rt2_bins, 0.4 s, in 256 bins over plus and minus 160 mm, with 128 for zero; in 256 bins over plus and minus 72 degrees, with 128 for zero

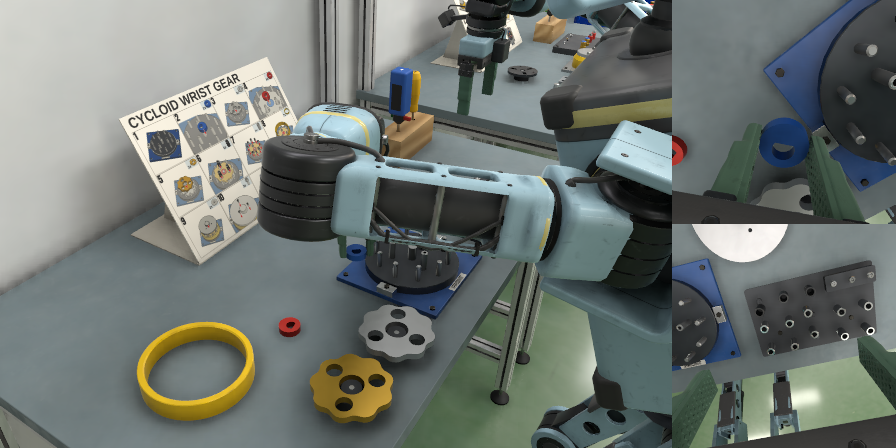R 383 -201 268, 0 0 -100, 0 -100 0, 110. L 443 132 94, 0 0 -100, -77 -63 0, 35. Base. Camera 12 855 688, 46 -70 -54, -84 -54 0

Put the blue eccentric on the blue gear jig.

0 128 128 128 128 128 128 0 114 97 128 129 128 101 255 128 128 128
